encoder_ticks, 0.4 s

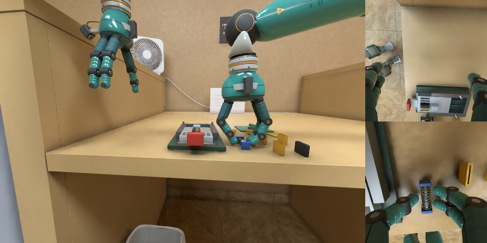R joints 120 84 -92 117 -79 81 -8, 457 -266 877, -2 -5 -100, -43 -90 5, 22, tips 0 -20 145, 12 19 146, -12 19 146. L joints 149 34 -112 67 -47 81 27, 561 -4 1001, 0 0 -100, 90 -43 0, 126, tips 0 75 145, 12 -74 147, -12 -74 147. Torso joints 381. Head -18 8. Camera 183 -29 965, 94 -31 -14, -31 -95 0
3417,3004,1001,3376,1144,2974,1957,22,0,-20,145,12,19,146,-12,19,146,3742,2435,776,2808,1513,2971,2351,126,0,75,145,12,-74,147,-12,-74,147,381,1840,2140

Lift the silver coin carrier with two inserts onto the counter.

3470,3012,981,3371,1176,2992,1968,25,0,-21,145,12,19,146,-12,21,146,3747,2436,777,2807,1513,2974,2351,126,0,75,145,12,-74,147,-12,-74,147,379,1840,2140
